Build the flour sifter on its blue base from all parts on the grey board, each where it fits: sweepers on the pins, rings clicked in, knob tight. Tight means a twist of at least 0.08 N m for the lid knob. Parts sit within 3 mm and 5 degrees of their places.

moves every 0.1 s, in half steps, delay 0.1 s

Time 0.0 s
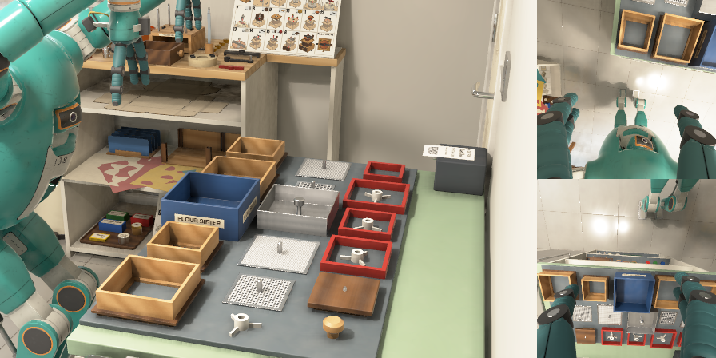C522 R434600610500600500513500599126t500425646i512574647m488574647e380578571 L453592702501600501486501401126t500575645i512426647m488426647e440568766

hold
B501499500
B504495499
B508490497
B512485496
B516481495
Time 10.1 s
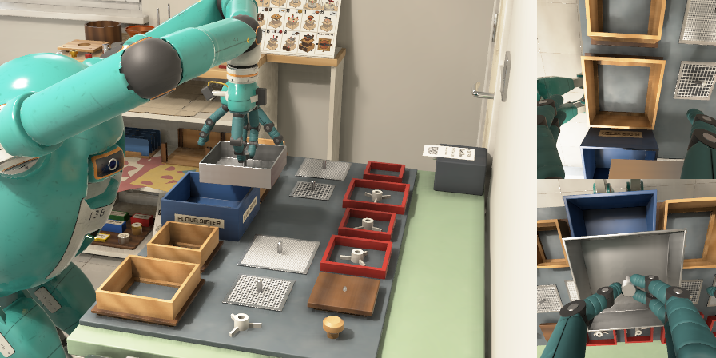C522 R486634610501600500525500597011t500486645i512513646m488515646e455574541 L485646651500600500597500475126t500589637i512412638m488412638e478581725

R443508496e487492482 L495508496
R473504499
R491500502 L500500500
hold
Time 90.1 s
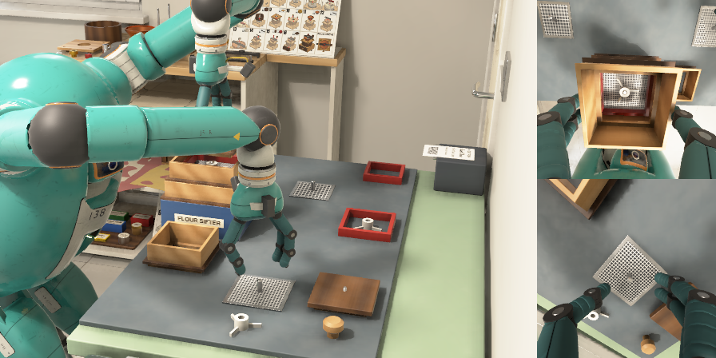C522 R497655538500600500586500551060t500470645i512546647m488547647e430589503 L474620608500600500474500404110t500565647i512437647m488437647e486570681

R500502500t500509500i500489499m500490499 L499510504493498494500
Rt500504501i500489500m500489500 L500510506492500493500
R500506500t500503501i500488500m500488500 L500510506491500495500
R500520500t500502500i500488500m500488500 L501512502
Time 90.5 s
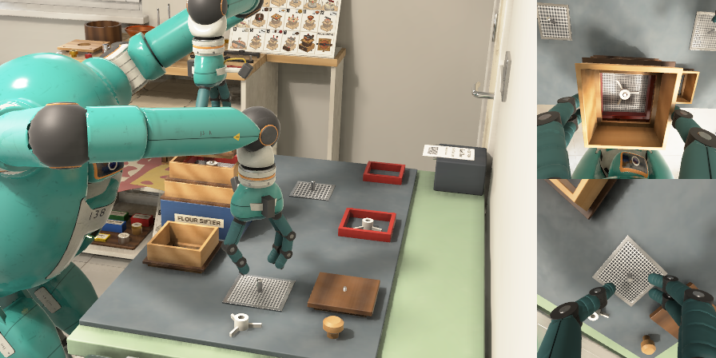C522 R497655538500600500586500551043t500476645i512536647m488537647e430589503 L474622609504600496474497404110t500565647i512437647m488437647e486570684

R502534501i500488500m500488500 L499512502
R502538499i500497500m500495500 L499508502
R502536501t500507498i500497499m500497499 L499502504
R500522500t500501500i500496500m500496500 L496500505
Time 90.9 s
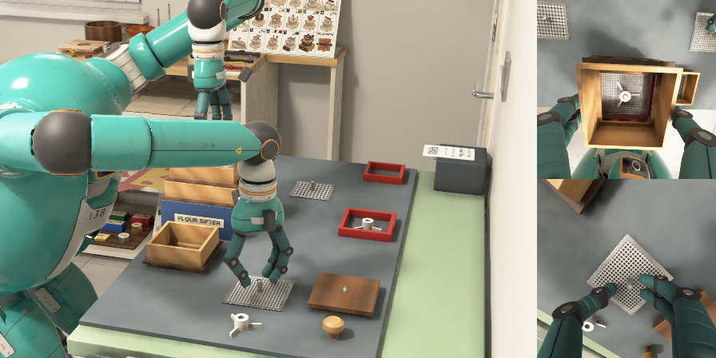C522 R497662538500600500586500551030t500479645i512525647m488526647e431591503 L474624610504600494474495403110t500565647i512437647m488437647e487571686

R500508500i500495500m500495500 L496500505502500501500
L499504502506500502500
Rt500506499i500496499m500495499 L501506496509500505500
Rt500499500i500499500m500499500 L502508494509500505500
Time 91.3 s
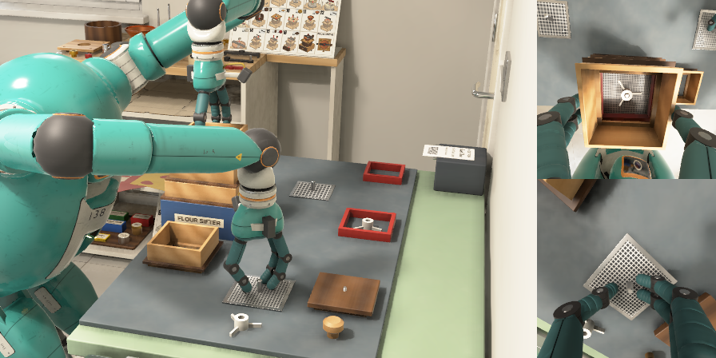C522 R497664538500600500586500551024t500480645i512521646m488521647e432593502 L473624610503600497474498403110t500565646i512437647m488438647e487571685

L503506497505500504500
Rt500496501 L502504499
L501502498
L501504498
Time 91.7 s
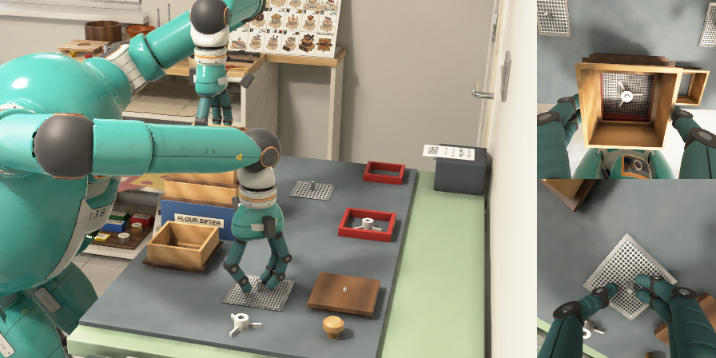C522 R497664538500600500586500551024t500479645i512520646m488520647e432593502 L474626610501600500474500403110t500565646i512437647m488437647e488572682

L500506500
hold
hold
hold
L497500495502500501500
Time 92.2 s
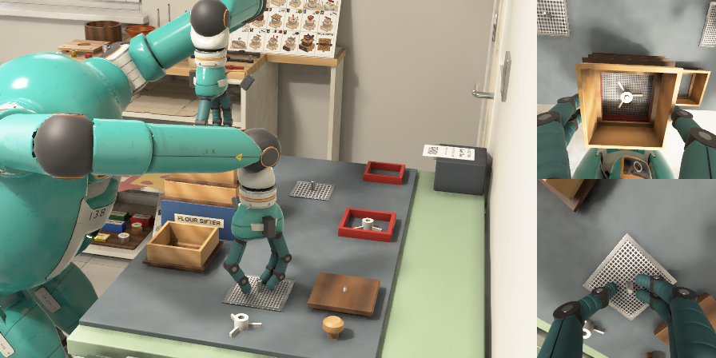C522 R497664538500600500586500551024t500479645i512520646m488520647e432593502 L474627609501600500474500403110t500565646i512437647m488437647e488572682

L496500491
hold
hold
L500498500
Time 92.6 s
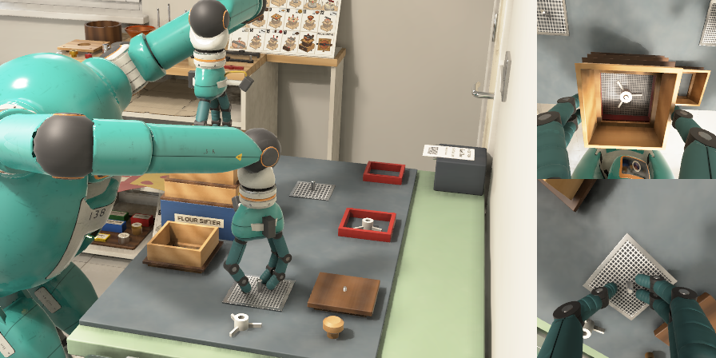C522 R497664538500600500586500551024t500479645i512520646m488520647e432593502 L473627608501600501474501403110t500565647i512437647m488437647e488572681

L501498502
hold
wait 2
Rt500514498i500490499m500490499
hold
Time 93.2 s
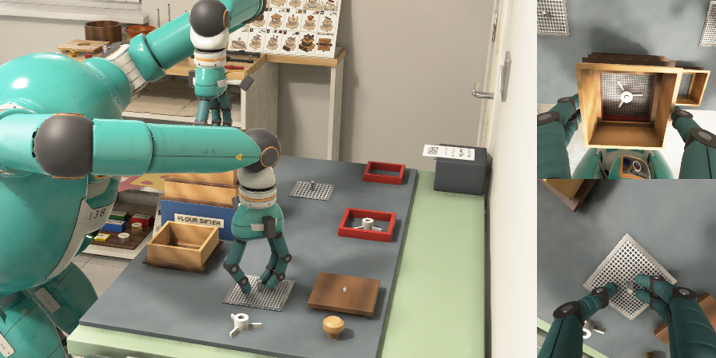C522 R497664538500600500586500551024t500479645i512520646m488520647e432593502 L474626609501600501474501403110t500565646i512437647m488437647e488572681

Rt500514498i500490499m500490499
Ri500491498m500491498
Rt500504499
Rt500504499i500494499m500493499
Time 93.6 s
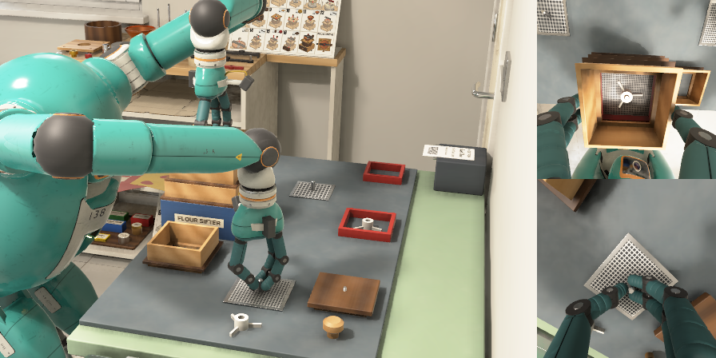C522 R497664538500600500586500551000t500494644i512509645m488509645e432593502 L474626609501600501474501403110t500565646i512437647m488437647e488572681

Rt500505498i500493498m500492498
Rt500506497i500493498m500491497
Rt500505498i500497499m500496498
Rt500502499i500500499m500500499
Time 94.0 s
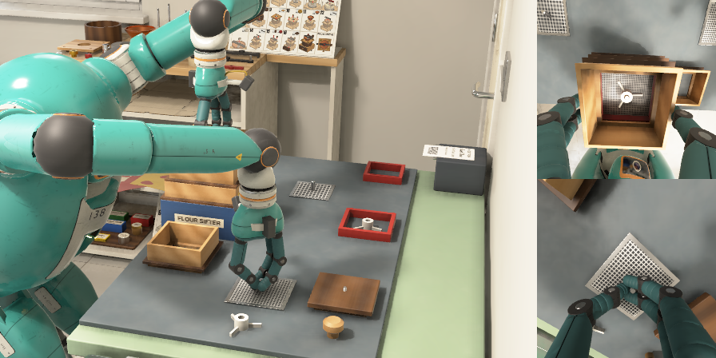C522 R497664538500600500586500551000t500496643i512503644m488502644e432593502 L474626609501600501474501403110t500565646i512437647m488437647e488572681

Rt500501500i500501500m500501500
Rm500501500
Lt500476503i500520502
Rt500501499 Lt500489502i500510502m500510502
Lt500501500i500499500m500499500
Lt500501500i500498500m500498500
Lt500502500i500497500m500497500
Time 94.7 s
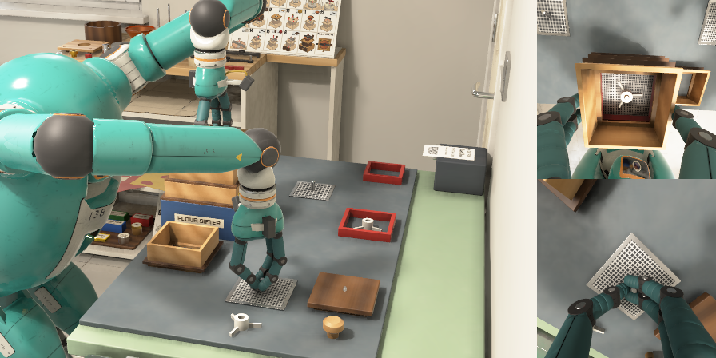C522 R497664538500600500586500551000t500496643i512505645m488504645e432593502 L474626609501600501474501403112t500566646i512436647m488437647e488572681

Lt500503500i500497500m500497500
Lt500506500i500495500m500494500
hold
Li500497500
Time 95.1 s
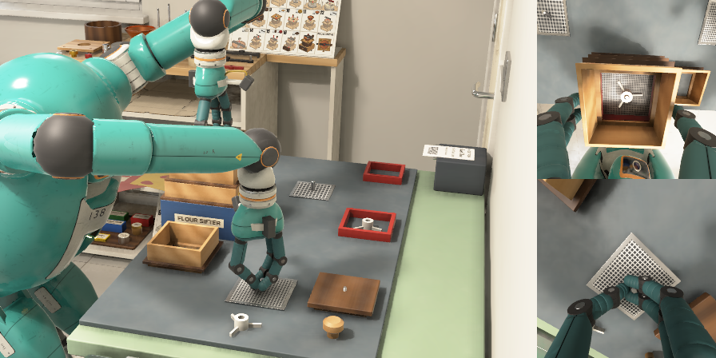C522 R497664538500600500586500551000t500496643i512505645m488504644e432593502 L474626609501600501474501403122t500571646i512432647m488431647e488572681

Lm500499500
hold
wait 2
L500486500
L500466500e489480503
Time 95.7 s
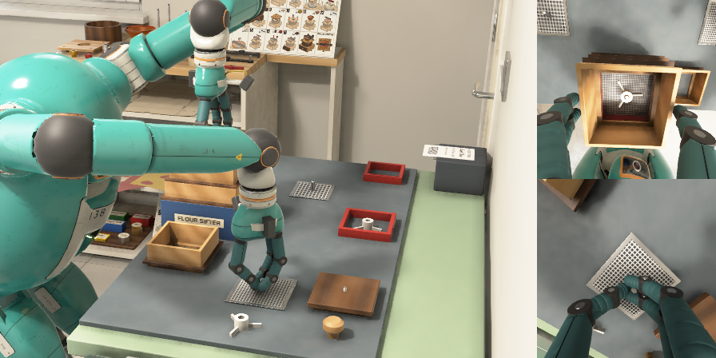C522 R497664538500600500586500551000t500496643i512505645m488504644e432593502 L474626609501600501474501403126t500574646i512429647m488428647e488572681

R499488502 L517454499
R498470506 L545454496501496498500
R496450515 L573470492499494498500
R491438531e495468509 L597490489499494498500
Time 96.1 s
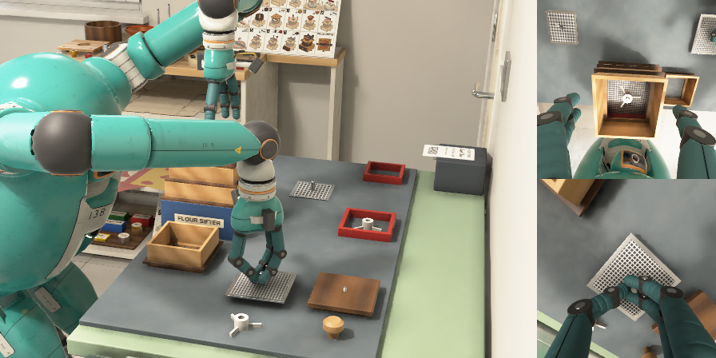C522 R497660539500600500586500551000t500496643i512505645m488504644e432592503 L480617608501600501476501403126t500574646i512429647m488428647e486569681

R485428544 L607512489501494498500
R482422553 L605530489501492498500
R481418559 L599546489499492496500
R480418561 L593560489499494496500e515534484
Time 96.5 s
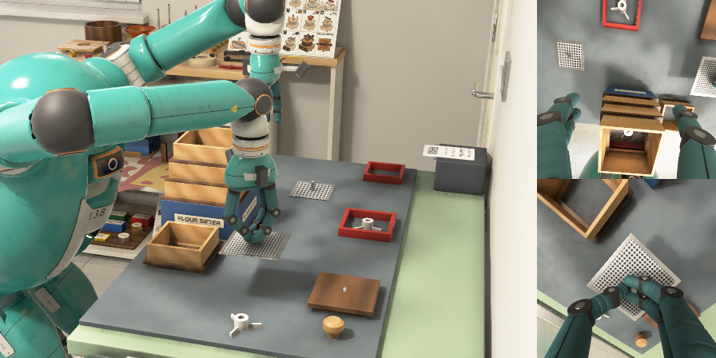C522 R493644548500600500586500551000t500496643i512505645m488504644e431585505 L502620606502600501481501402126t500574646i512429647m488428647e489574678

R480418561e507458527 L590568491499494496500e514536481
R479418558 L588568492499494496500
R481416559 L588568492499494496500
R481418559500502500500 L590570493499494496500
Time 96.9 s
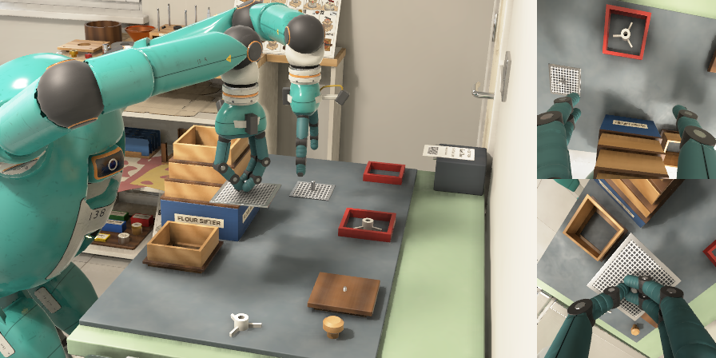C522 R489626561500600500586500551000t500496643i512505645m488504644e432576511 L521634604504600501486501401126t500574646i512429647m488428647e492582674

R477428566 L590568491499494496500
R469442577e509460540 L588568490499494498500
R465466584e512464543 L582566490499496498500
R463490591e518472545 L575560493499496496500
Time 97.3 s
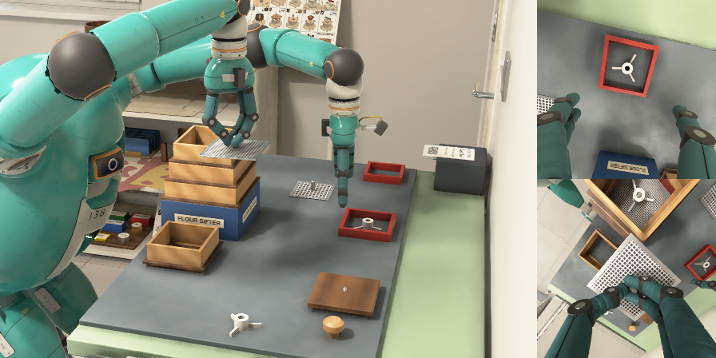C522 R483612576501600499587500550000t500496643i512505645m488504644e435568518 L541649602505600501490501401126t500574646i512429647m488428647e495593664

R464504596e523478548 L556544493499496496500
R465508600e526478555 L533524495
R467508592e524480555 L513510498
R469508585e525488551 L504502499
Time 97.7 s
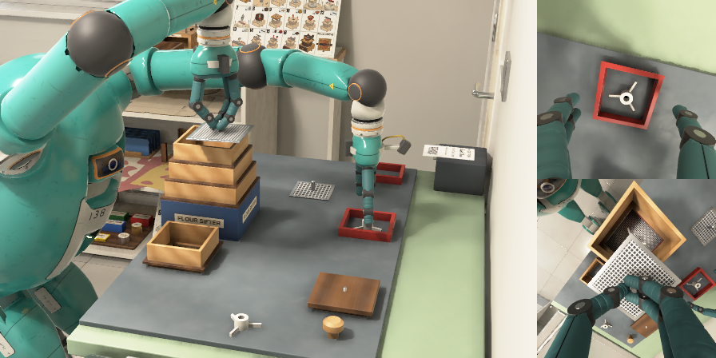C522 R475613597500600499587500550000t500496643i512505645m488504644e439563529 L551657601506600500492501400126t500574646i512429647m488428647e493601653

R478506560502500501500e525502536 L502500499
R488506534e520510518
R496502513e510508507
hold
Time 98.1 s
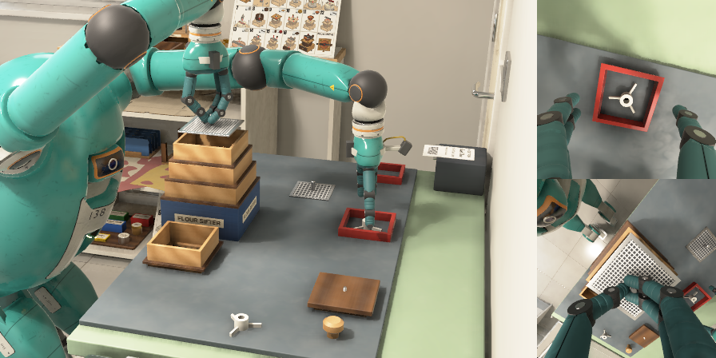C522 R471614608500600499587500550000t500496643i512505645m488504644e444562538 L551657601507600500492501400126t500574646i512429647m488428647e493602652

hold
hold
hold
R501506498496500499500 Lt500496500i500504500m500505500
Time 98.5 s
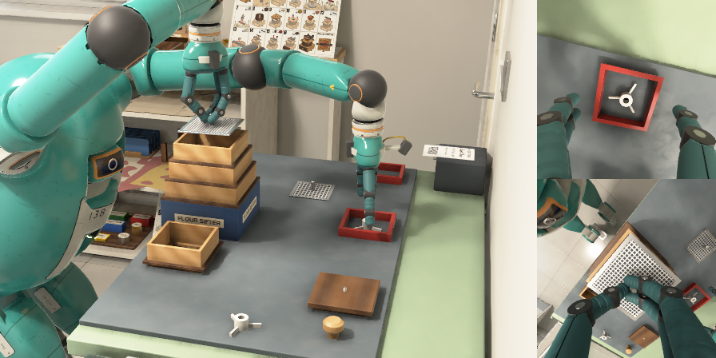C522 R471614608500600499587500550000t500496643i512505645m488504644e445562538 L551657601507600500492501400126t500574646i512429647m488428647e493602653

R499510498490500497500 Lt500489500i500511500m500512500
R497510497488500497500 L500502500t500490499i500511499m500511499
R499510498489500495500 Lt500491499i500510499m500511499
R499512498 Lt500493500i500510500m500511500
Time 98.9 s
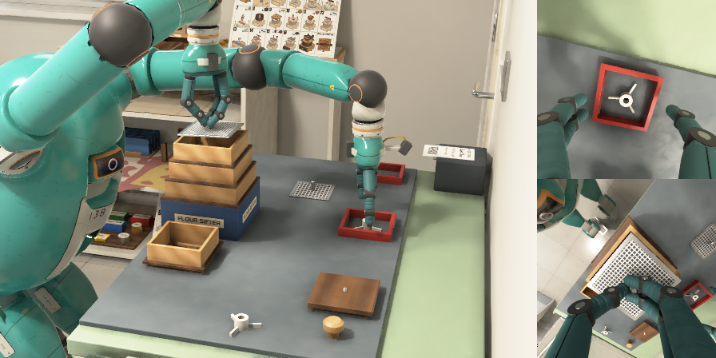C522 R470616607502600493587502550000t500496643i512505645m488504644e445562540 L551657601507600500492501400106t500563646i512440647m488440647e493602653

R498512499 Lt500494500i500512500m500513500
R499508502 Lt500494500i500512500m500513500
R499504504 L500502500t500493500i500511500m500512500
R496502505 Lt500492499i500512500m500512500
